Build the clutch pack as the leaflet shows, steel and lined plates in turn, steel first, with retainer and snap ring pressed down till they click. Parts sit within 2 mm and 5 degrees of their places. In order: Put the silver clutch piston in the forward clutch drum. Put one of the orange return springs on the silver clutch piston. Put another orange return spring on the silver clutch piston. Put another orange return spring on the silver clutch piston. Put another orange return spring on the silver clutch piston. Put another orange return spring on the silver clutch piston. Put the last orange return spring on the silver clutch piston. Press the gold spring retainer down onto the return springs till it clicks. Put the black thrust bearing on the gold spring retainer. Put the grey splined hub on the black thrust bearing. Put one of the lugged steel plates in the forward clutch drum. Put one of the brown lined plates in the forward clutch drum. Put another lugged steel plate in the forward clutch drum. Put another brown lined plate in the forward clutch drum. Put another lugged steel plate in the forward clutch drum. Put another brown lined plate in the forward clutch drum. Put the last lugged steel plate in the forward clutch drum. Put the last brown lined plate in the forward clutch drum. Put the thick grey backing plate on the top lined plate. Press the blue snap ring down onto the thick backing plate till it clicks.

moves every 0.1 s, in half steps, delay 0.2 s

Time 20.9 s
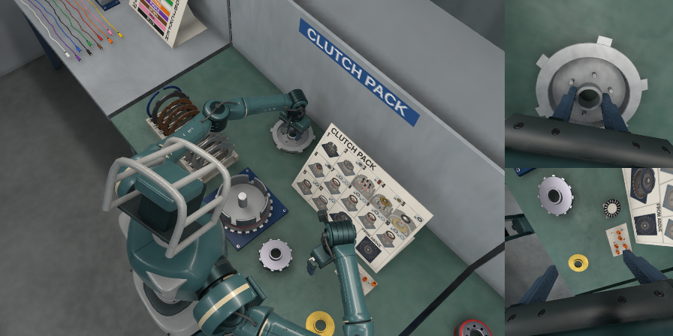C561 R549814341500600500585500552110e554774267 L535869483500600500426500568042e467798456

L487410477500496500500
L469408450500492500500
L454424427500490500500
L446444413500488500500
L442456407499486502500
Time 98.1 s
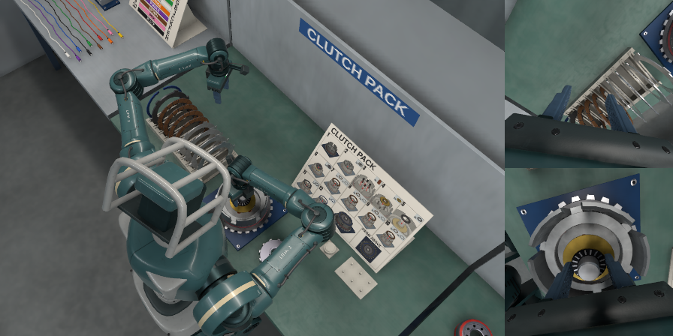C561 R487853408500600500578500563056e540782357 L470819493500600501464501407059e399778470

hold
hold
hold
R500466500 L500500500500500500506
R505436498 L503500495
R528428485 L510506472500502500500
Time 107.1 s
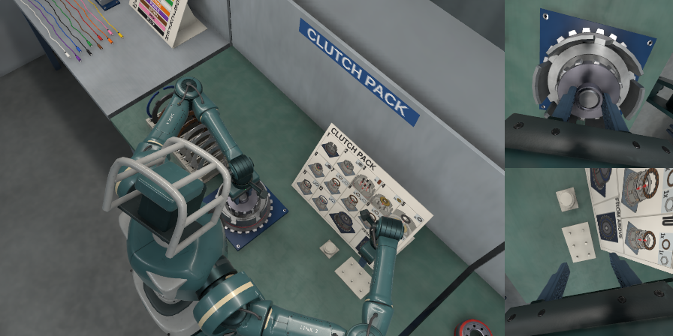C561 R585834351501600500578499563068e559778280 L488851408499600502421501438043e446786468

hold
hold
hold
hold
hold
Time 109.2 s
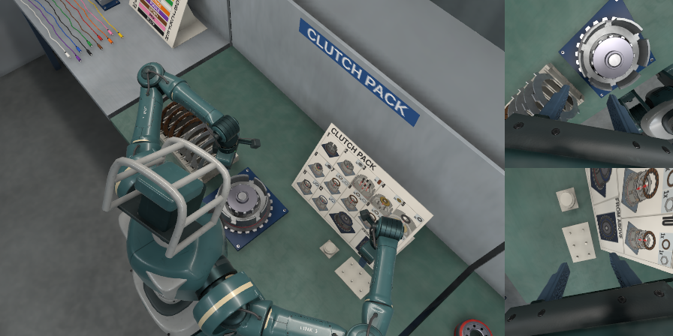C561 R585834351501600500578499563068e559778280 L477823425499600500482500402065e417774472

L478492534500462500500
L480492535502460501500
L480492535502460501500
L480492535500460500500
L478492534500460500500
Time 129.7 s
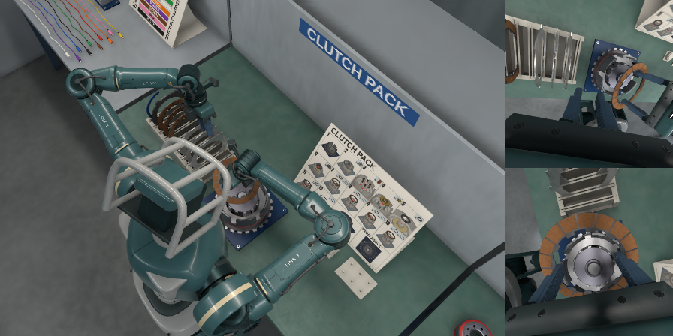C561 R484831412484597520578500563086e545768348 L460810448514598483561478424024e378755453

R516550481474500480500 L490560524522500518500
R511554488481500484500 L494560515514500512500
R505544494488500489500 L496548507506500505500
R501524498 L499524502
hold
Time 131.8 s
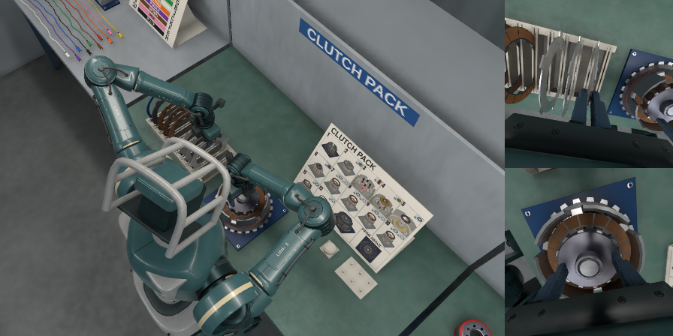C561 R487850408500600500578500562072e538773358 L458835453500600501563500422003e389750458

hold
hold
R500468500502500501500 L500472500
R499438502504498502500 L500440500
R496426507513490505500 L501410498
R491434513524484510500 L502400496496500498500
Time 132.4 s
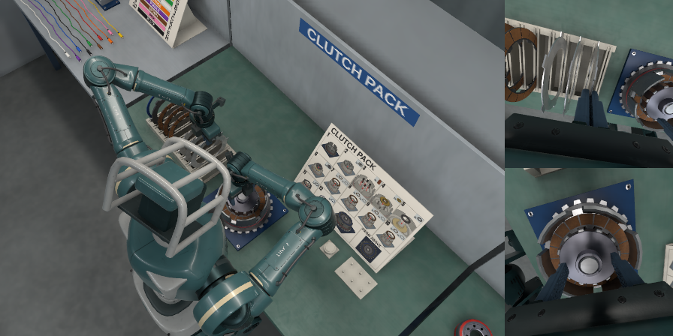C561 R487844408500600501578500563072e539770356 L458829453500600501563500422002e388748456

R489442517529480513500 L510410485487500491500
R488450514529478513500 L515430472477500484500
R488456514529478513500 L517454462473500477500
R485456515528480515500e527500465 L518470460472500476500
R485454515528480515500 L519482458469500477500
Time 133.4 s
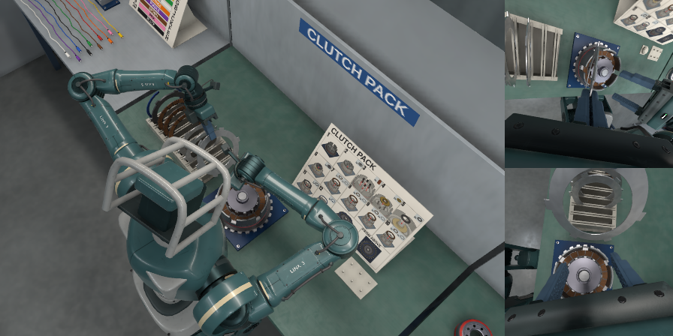C561 R481816415470584545554477581072e552769339 L466804437532586461554450432002e374768456

R488460510525482513500 L515484467474500480500
R492470507520486510500 L511488474481498485500
R495482504511492506500 L506494488489498490500
L502498496496500495500
R499500502 L500498500
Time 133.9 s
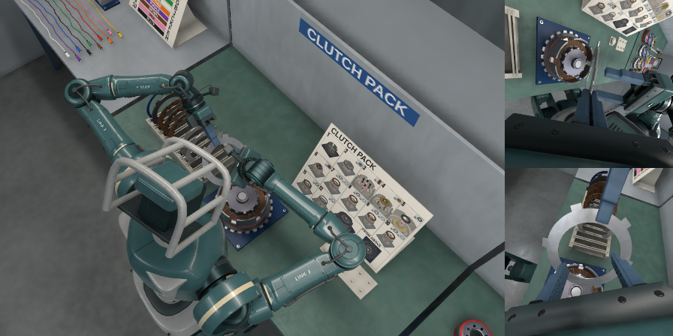C561 R478807417456571555545465582072e555775334 L469801430545571446545430445002e370769454

hold
hold
hold
R492510507
R486520513501500498500
R484526519
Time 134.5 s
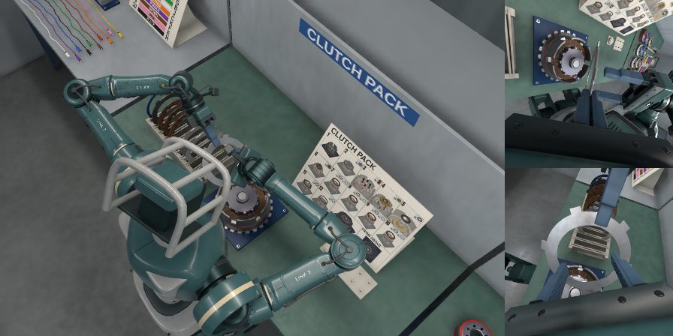C561 R478807418455571555545465582072e555775335 L469801430545571445544430445002e370769454

R485524517
R492514512500502500500
R498504504
hold
hold
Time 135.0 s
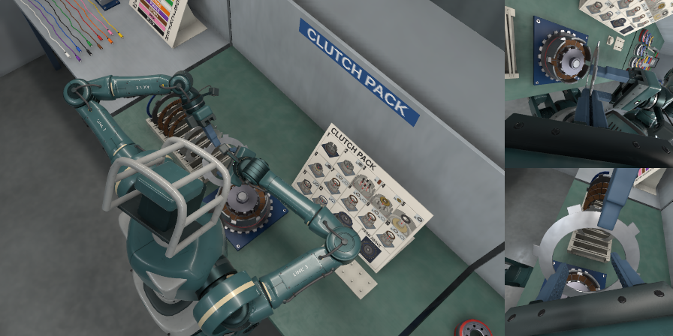C561 R475812422456571555546464582072e553776339 L469801430545571445544430445002e370769454

R500500500500500500526
hold
hold
hold
hold
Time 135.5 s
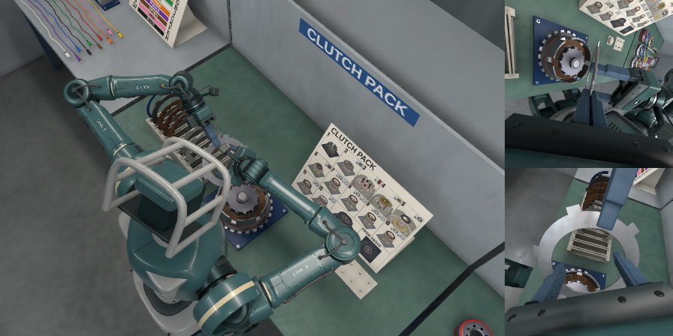C561 R475812422456571555546464582089e553776339 L469801430545571445544430445002e370769454

hold
hold
hold
L500500500500500500522
hold
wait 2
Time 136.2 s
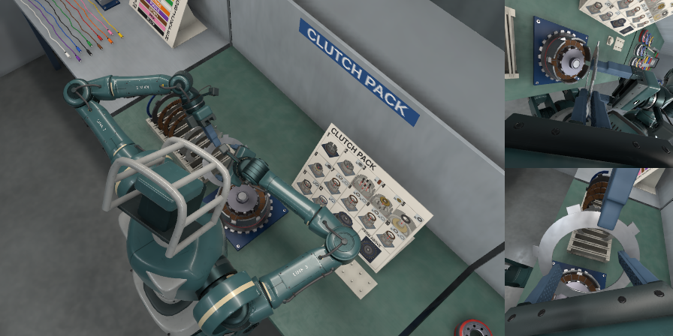C561 R475813422456571555546464582095e553776339 L469801430545571446544430444017e370769454

hold
hold
L494488508
L481470524
R502504496496502498500 L466470543504500505500
R508514493489508494500 L457490561514500512500
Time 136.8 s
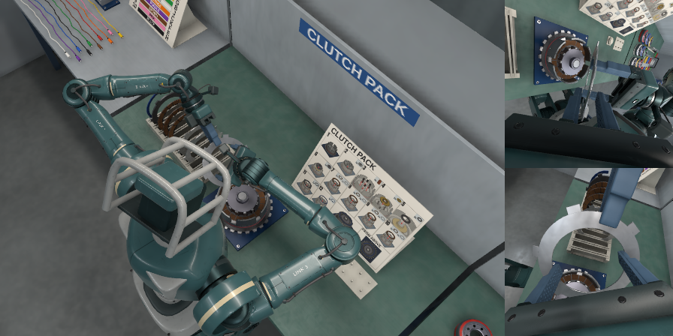C561 R475813422456571555546464582095e553776339 L468798432545571446544430445024e369768452

R513524489482512491500 L452514572522500518500
R516530486476516490500 L452528576527502523500
R516534481474518489500 L453536575528502524500
R519534481472520488500e482470518 L453538575530500525500
R517534480472520488500 L453536575530500525500
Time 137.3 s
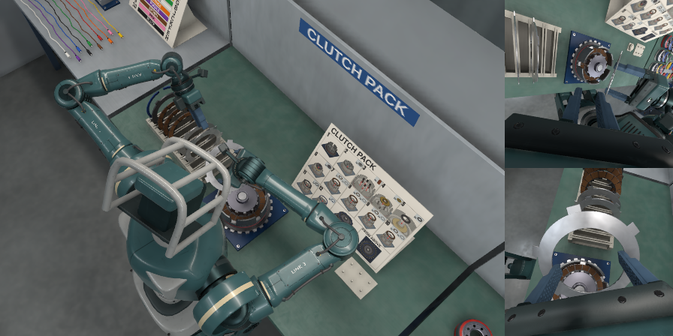C561 R478819418468582547553474581095e551772342 L456801450532586460554449433024e367762448

R519534481472518488500 L453534575531500523500
R517534480472518488500 L453534575529500522500
R517532480472518488500 L452534576528500524500
R517532480472518488500 L453542573528500524500
R519532481472518488500 L457554570527500521500
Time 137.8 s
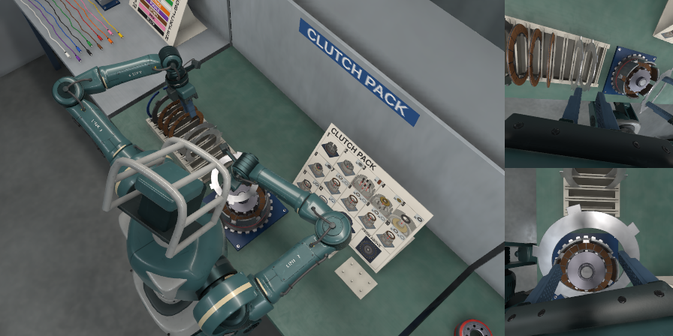C561 R483828413484595528564488576095e546767347 L443811470513598484561480424024e368758447

R517536480472518488500 L467562555523500516500
R515542481472518488500 L480562530513500509500
R511546483476518490500 L493548510
R506550489482514491500 L499524502502500501500
R505540496489508494500
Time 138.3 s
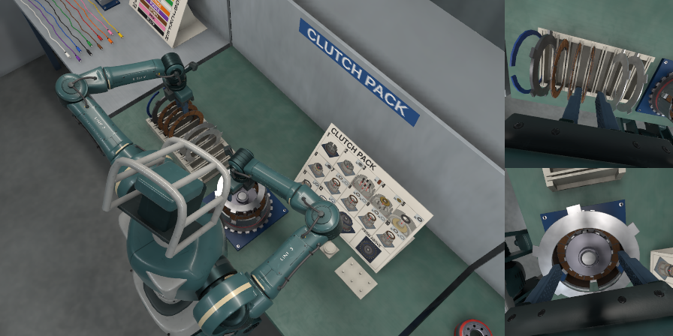C561 R487839408497600505576499565095e540768354 L435825481501600500563499422024e369757448

R501520498495502497500
hold
hold
hold
R500512500 L497520501
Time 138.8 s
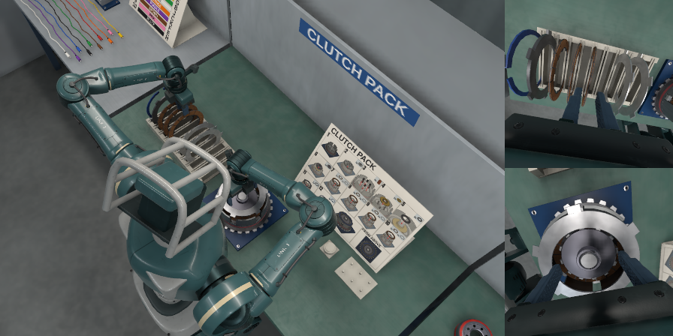C561 R487845408500600500578500563095e538771356 L436826481500600500563500422024e369757448

R500524500 L497540501
R500528500498500499500 L498548499
R500522500 L500542500
R500512500 L500526500
hold
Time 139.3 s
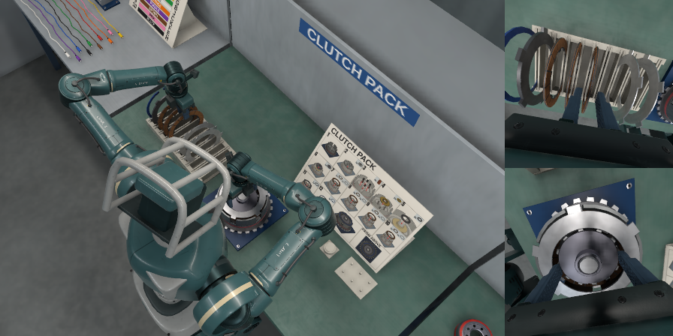C561 R487850408501600499578500563095e538773358 L435834481500600500563500422024e370759449

hold
hold
R500498500500500500490 L500500500500500500476
R500500500500500500490
R500500500500500500490
R500500500500500500487
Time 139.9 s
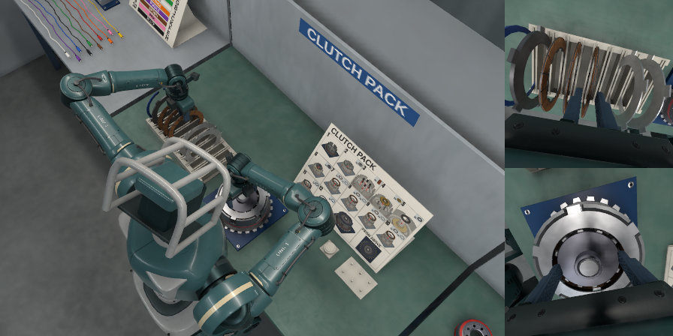C561 R487850408501600499578500563085e538773358 L435835481500600500563500422014e370759450

hold
hold
hold
hold
R500470500502500501500 L500470500
R499438502504500505500 L500438500
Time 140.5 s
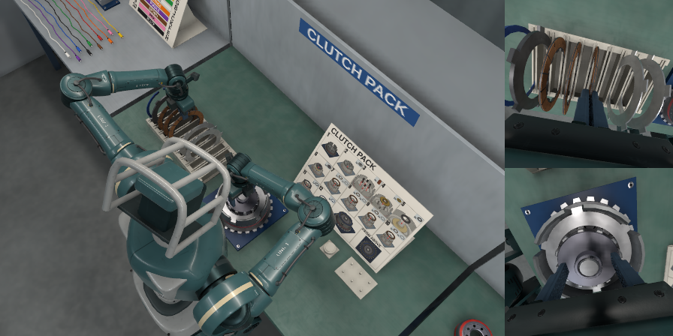C561 R487850408501600499578500563072e538773358 L435835481500600500563500422003e370759450

R494424508512500511500 L500412500
R486428513522500518500 L500400500
R485436517528500524500 L500392500
R485442517530502525500 L501390498
R485446517530502525500 L504390497
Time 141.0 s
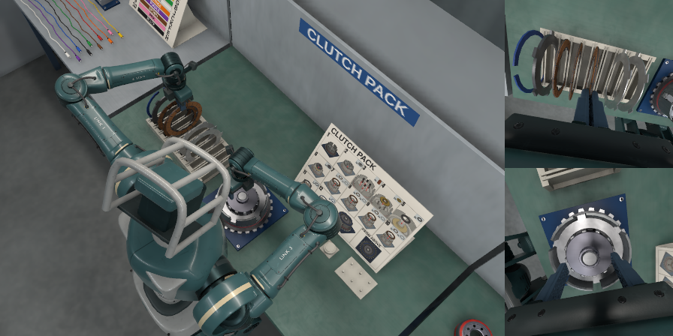C561 R485834410491599511578500563072e544768350 L435816481500600500563500422003e369755446

R482446518530500525500 L508398488496500498500
R484446519530500525500e526506462 L526432462485500490500
R485446517530500525500 L544472433476500481500
R485444517530500525500 L555502416472500476500
R485446515528500524500 L558514413472500476500
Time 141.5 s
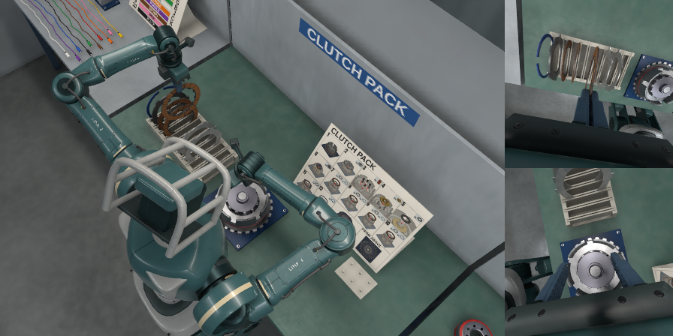C561 R481820414470588537578500562072e551769340 L439793476505600493563492422003e370751445

R489452512526500520500 L558518413470500475500
R492464512519500515500 L557520412469500477500
R495480506512500508500 L557518412469500477500
L558518413470500475500
L558516413468498475500
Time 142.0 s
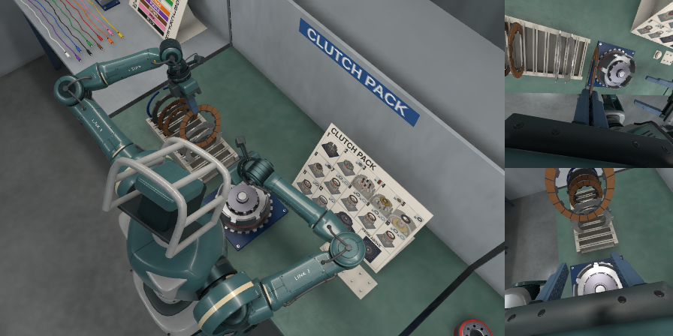C561 R478808418456571555578500563072e555773334 L454796453525591468557459429003e369760449

R500500500 L556516414470498475500
L547512427474500480500
L537510442479500485500
L523506469487500491500
L508502488496500495500
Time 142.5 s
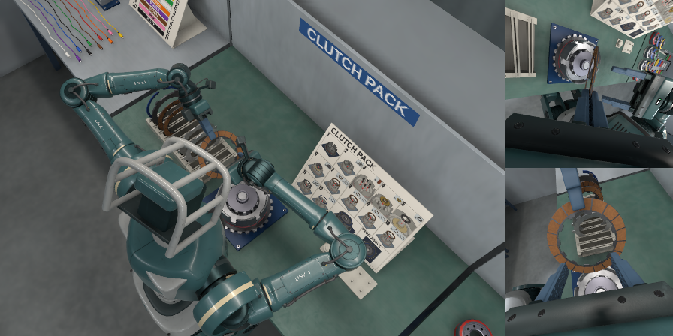C561 R478807418456571555578500562072e555773334 L468800432542574448546433442003e370768453

hold
R498500499
R497502501
R494510508
R488520514501500503500
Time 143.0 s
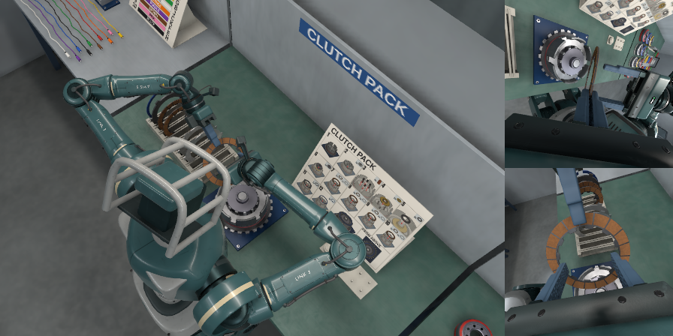C561 R478807418456571555578500562072e555773334 L469801430544571445544430445003e370769453

R485524517
R485522517 L500498500498500499500
R490514511 L500498500
hold
hold
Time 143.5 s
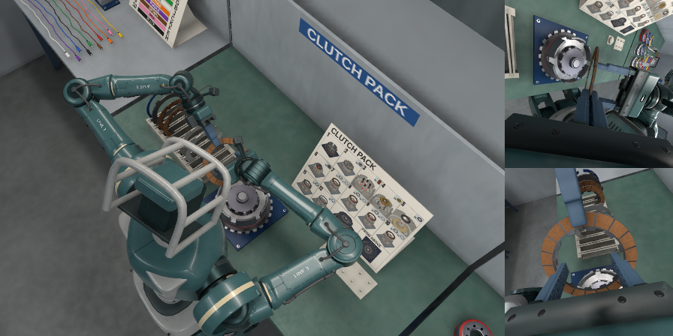C561 R475812421455570556578501563072e553776339 L469801430544571445544429445003e370768453

hold
R500498500500500500517
hold
hold
hold
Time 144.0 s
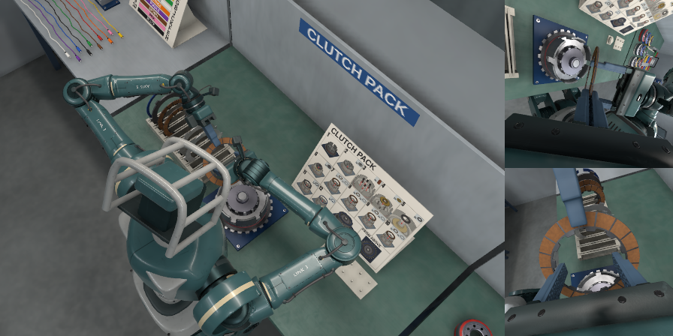C561 R475812421455570556578500562084e553776339 L469801430544571445544429445003e370768453

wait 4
L502500501500500500521
hold
hold
L500500500
hold
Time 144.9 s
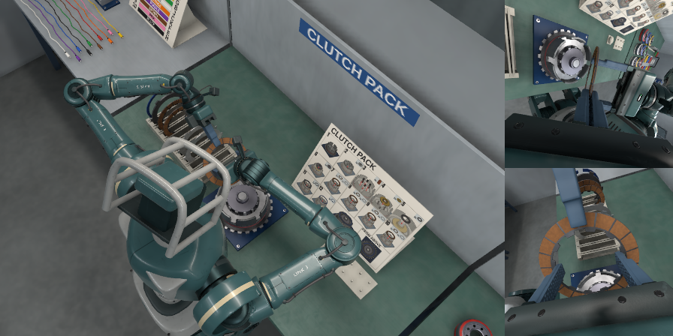C561 R475812422455570556578501562086e553776339 L469801430544571445544429445003e371769454

hold
hold
hold
L494490508
L482470522
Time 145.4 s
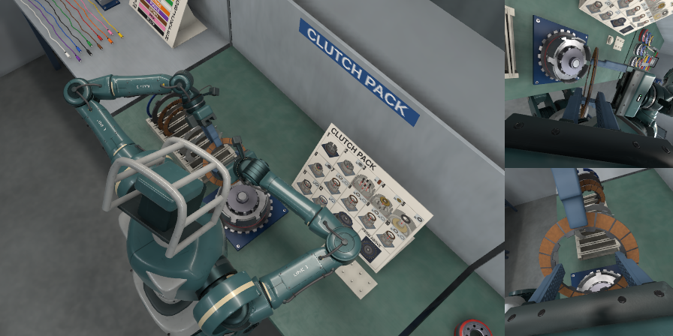C561 R475812421455570556578500562086e553776339 L469801430544571445544429445024e371769454

R504506497496500498500 L473470535507500504500
R509516491490500493500 L470490545516500513500
R515528485483500485500 L473512547524500519500
R516536481476500481500 L477526544527500523500
R518540478473500479500 L479532541527500523500
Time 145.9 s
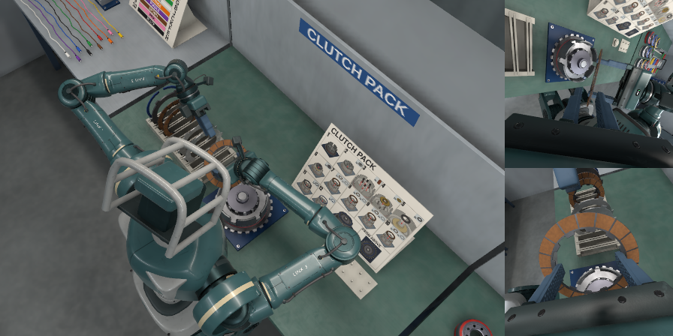C561 R476816420459576551578500562086e552775339 L463798439539579452549439439024e369765451

R521540477472500476500 L480534539527500521500
R521540477472498476500 L480534539529500522500
R521540477472500476500 L480534539528500524500
R521540477473500479500 L480534539527500523500
R521540477473500477500 L480534539527500521500
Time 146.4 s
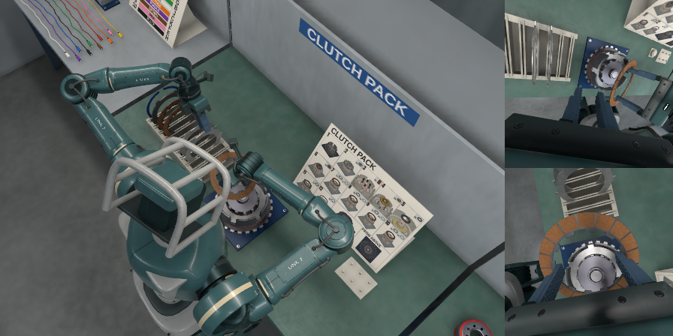C561 R481827414477593529578500563086e547770346 L458806450521594474559467427024e373759452

R519542476473500477500 L480542539529500522500
R519546476473500477500e470490532 L480554539527500521500
R516550481474500480500 L484562530522500518500
R510552489481500485500 L491560518513500509500
R504542493488500492500 L496544507507500504500
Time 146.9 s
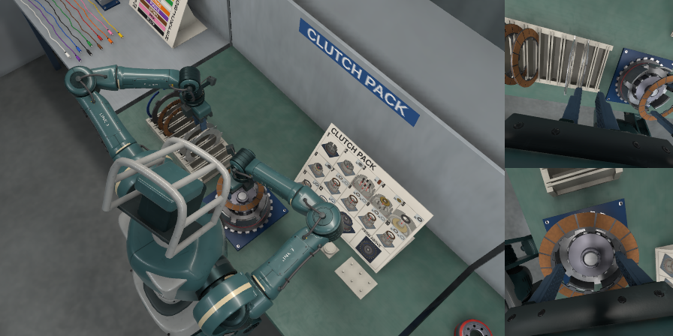C561 R487839408496600505578500563086e540768354 L453819459502600497563497422024e378753452

R502522496 L497522501
hold
hold
hold
R499512502 L502520501
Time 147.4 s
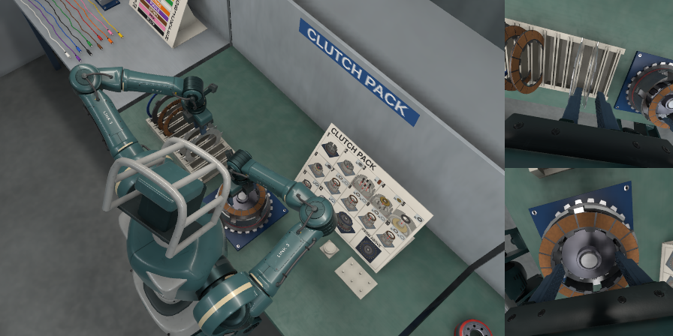C561 R487845407500600500578500563086e538770356 L452825460500600500563500422024e379753454

R499524502500502500500 L504540500
R500528500 L504548500
R500522500 L503542499
R498512499 L500526500
R498504499
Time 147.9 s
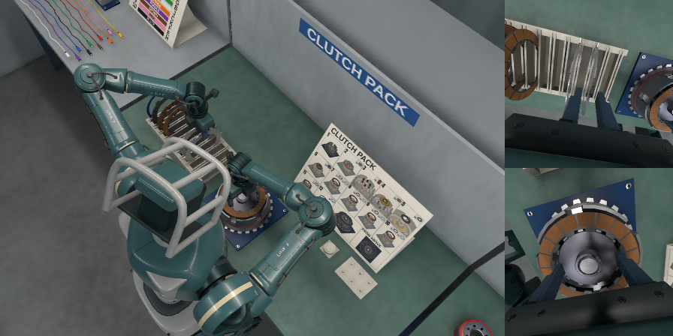C561 R487850408500600500579500562086e538773357 L453833460500600500563500422024e381756457

L500500500
hold
R500498500500500500490 L500500500500500500476
R500498500500500500490
R500498500500500500490 L500500500
